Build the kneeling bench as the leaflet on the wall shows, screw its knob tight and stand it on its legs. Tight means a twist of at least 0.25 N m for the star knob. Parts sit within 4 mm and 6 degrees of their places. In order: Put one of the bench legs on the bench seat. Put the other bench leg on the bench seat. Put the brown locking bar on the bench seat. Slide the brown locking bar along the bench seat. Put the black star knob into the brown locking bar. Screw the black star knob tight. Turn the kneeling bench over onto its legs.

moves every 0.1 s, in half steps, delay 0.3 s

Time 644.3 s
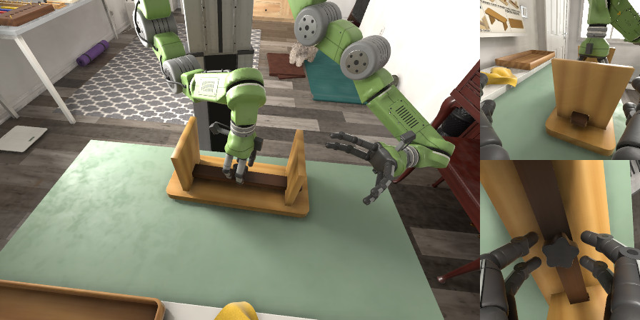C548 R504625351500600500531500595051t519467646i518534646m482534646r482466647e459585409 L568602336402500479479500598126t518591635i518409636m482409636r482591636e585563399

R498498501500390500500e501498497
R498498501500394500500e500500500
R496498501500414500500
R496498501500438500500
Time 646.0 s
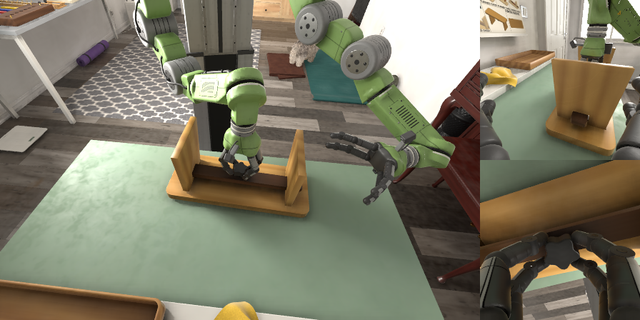C548 R504625350500600500407500538027t518479647i518522647m482521647r482479647e459585409 L568602336402500479479500598126t518591635i518409636m482409636r482591636e585562399

Ri500489496
Rt500509497i500487496m500490497r500512496
Rt500507497i500490496m500493497r500509497
hold
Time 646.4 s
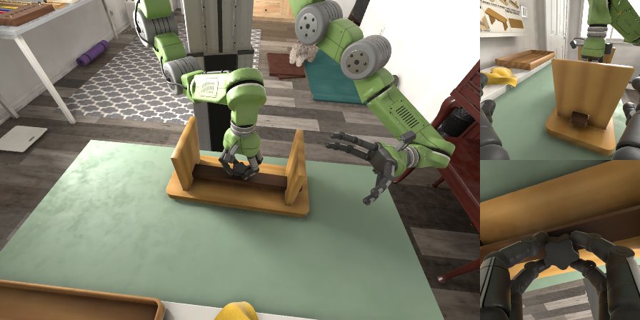C548 R504625351500600500407500538026t519479646i518520646m482519645r482481645e459585409 L568602336402500479479500598126t518591635i518409636m482409636r482591636e585562399

R496498501500510500500
R496498501500530500500t499507498m500493498
R496498501500558500500t499509497i500488496m500491497r500511496
R496498501500582500500t499507498i500490497m500493498r500509497
R496498501500596500500t500508498i500489497m500492498
R497498503500600500500t500510497i500487496m500490497r500511496
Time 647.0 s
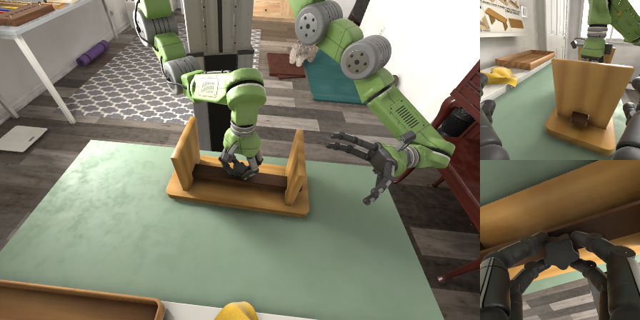C548 R504626351500600500411500546026t519479645i518521645m482519645r482481645e459585409 L568602336402500479479500598126t518591635i518409636m482409636r482591636e585562399

R497498503500602500500t500511496i500485494m500488495r500513495
R497498503500600500500t500512496i500484494m500487495r500515495
R497498503500600500500
R499498503500602500500m500488496
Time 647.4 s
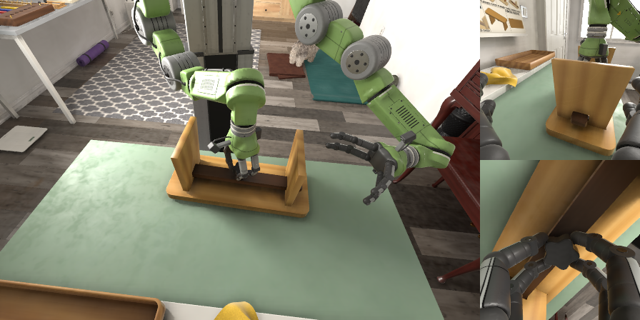C548 R504626350500600500451500587026t519479646i518521646m482519645r482481645e458582410 L568602336402500479479500598126t518591635i518409636m482409636r482591636e585562399

R497498503500602500500
R497498503500600500500
R497498503500600500500
R497498503500600500500
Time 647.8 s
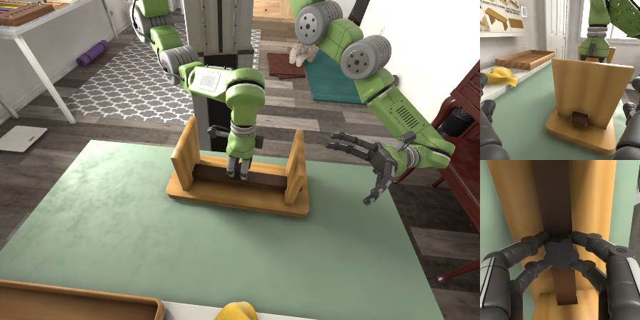C548 R504626351499600500532500595025t519479646i518520645m482518645r482482645e458578411 L568602336402500479479500598126t518591635i518409636m482409636r482591636e585562399

R499498503499602498500
R499498503499602498500
R499498503499600498500e501496497
R499498503500600500500e503504497
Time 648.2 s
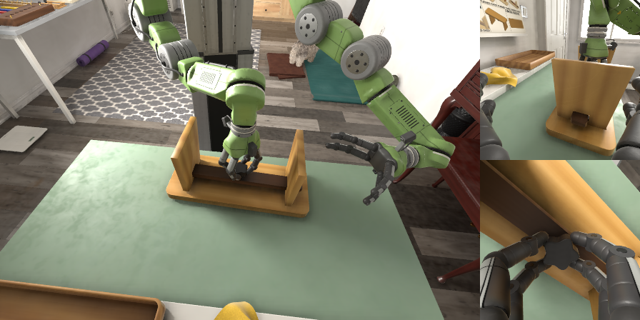C548 R504626351499600500588501548025t519479646i518520645m482518645r482482645e457574411 L568602336402500479479500598126t518591635i518409636m482409636r482591636e585562399

R499498503500600500500
R499498503499600498500e501498497
R499498503499602498500e501504497
R501498502499602498500e503502497
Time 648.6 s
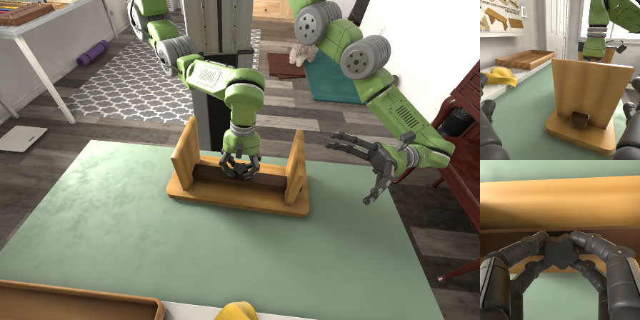C548 R504626351499600500597501475025t519479646i518520645m482518645r482482645e457572412 L568602336402500479479500598126t518591635i518409636m482409636r482591636e585562399

R501498502500602500500t499512496i501484494m501489496r501513495e503500497
R501498502500600500500e503500497
R500498500500602500500
R500498500497602499500e502498499
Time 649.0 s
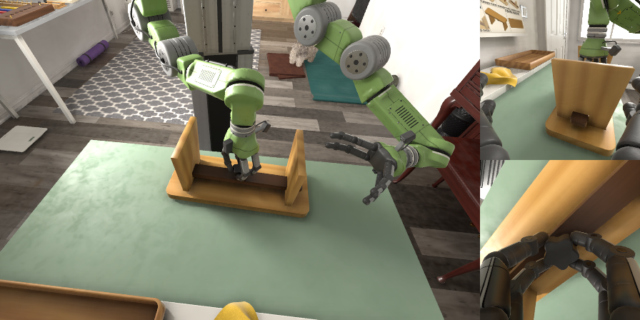C548 R504626351500600500554500416025t519479646i518520645m482518645r482482645e457572412 L568602336402500479479500598126t518591635i518409636m482409636r482591636e585563399

R500498500497602499500e500502500
R500498500499602498500e501504497
R500498500500590500500
R500498500500570500500e501498497
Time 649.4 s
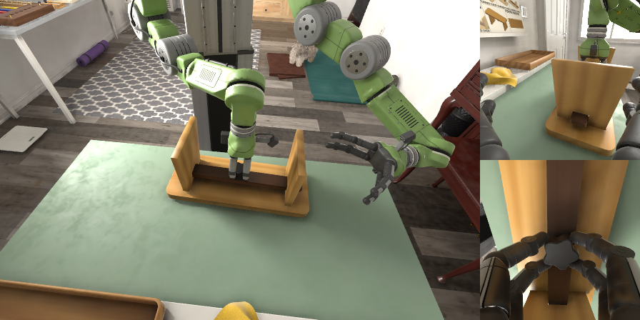C548 R504626351500600500483500402025t519479646i518520645m482518645r482482645e457571412 L568602336402500479479500598126t518591635i518409636m482409636r482591636e585563399

R498498501500544500500
hold
R498498501498504501500t499510496i501487495m501492497r501510497
Rt499508497i501489496m501494498r501508498
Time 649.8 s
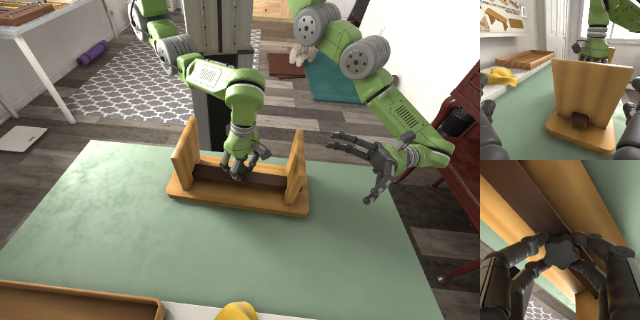C548 R504626351500600500427500432025t519479646i518520645m482518645r482482645e457571412 L568602336402500479479500598126t518591635i518409636m482409636r482591636e585563399

Rt499510496i501486495m501491497r501510497
Rt500505499i501493498m501495499r501505499
Rt501500500i500499500m500499500r500501500
Rt500499500i500501500m500501500r500499500
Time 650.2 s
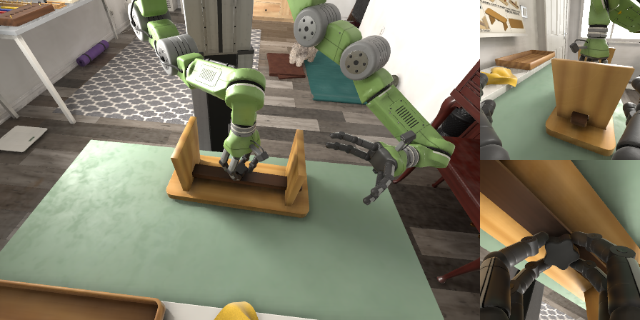C548 R504626351500600500421500439025t519479645i518521645m482519645r482482645e457571412 L568602336402500479479500598126t518591635i518409636m482409636r482591636e585563399

Rt500499500i500501500m500501500r500499500
Rt499498500i500502500m500502500r500498500
Rt500497500i500502500m500503500r500497500
Rt500490500i500509500m500512500r500488500
Rt500490500i500510500m500512500r500484500
Rt500494500
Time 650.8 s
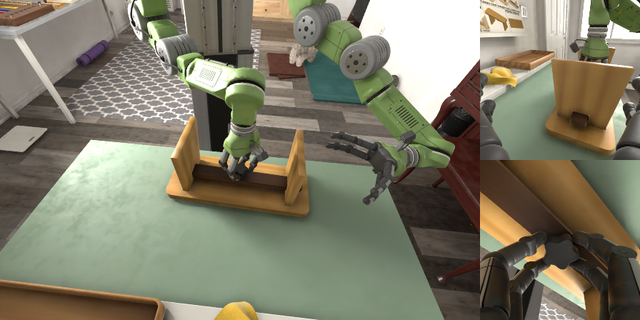C548 R504626351500600500421500438031t519476646i518523646m482521646r482479646e457571412 L568602336402500479479500598126t518591635i518409636m482409636r482591636e585563399

Rr500495500
Rm500502501r500500501
Rt500499501i500501501
hold
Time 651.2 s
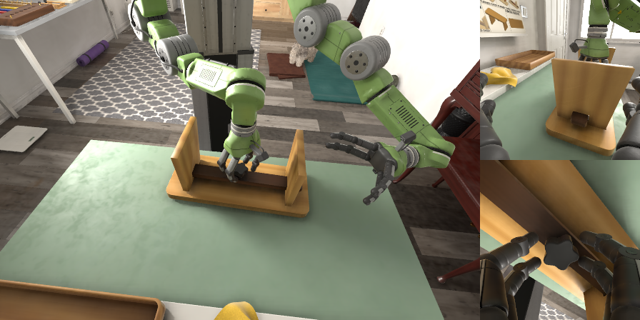C548 R504626351500600500421500438050t519467646i518532646m482532646r482465646e457571412 L568602336402500479479500598126t518591635i518409636m482409636r482591636e585563399

Rr500501500
hold
R498498501500488500500
R498498501500468500500
R498500501500440500500e502518495 Le499498498
R499500503500412500500
R498498501500396500500
